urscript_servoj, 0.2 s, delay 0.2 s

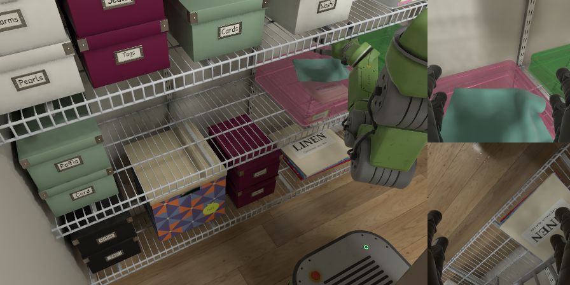R joints 15 -26 48 75 139 120 80, 399 -285 623, 0 0 -100, 72 69 0, 126, tips 18 -74 147, 18 74 147, -18 74 147, -18 -74 147. L joints -41 1 56 44 -17 -40 129, 649 -210 872, 85 -40 -34, -42 -91 0, 126, tips 18 74 147, 18 -74 146, -18 -74 147, -18 74 147. Torso joints 579. Camera -180 716 1532, 63 -32 -71, -46 -89 0
servoj([0.2685, -0.4542, 0.8360, 1.3166, 2.4302, 2.0963, 1.3906]) # right
rq_move(0) # right
set_thumb([0.018, -0.074, 0.147]) # right
set_index([0.018, 0.074, 0.147]) # right
set_middle([-0.018, 0.074, 0.147]) # right
set_ring([-0.018, -0.074, 0.147]) # right
servoj([-0.7159, 0.0125, 0.9772, 0.7743, -0.2950, -0.7011, 2.2466]) # left
rq_move(0) # left
set_thumb([0.018, 0.074, 0.147]) # left
set_index([0.018, -0.074, 0.146]) # left
set_middle([-0.018, -0.074, 0.147]) # left
set_ring([-0.018, 0.074, 0.147]) # left
set_torso([0.579])

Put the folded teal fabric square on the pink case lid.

servoj([-0.7107, -0.0103, 0.9930, 0.7950, -0.2917, -0.6996, 2.2378]) # left
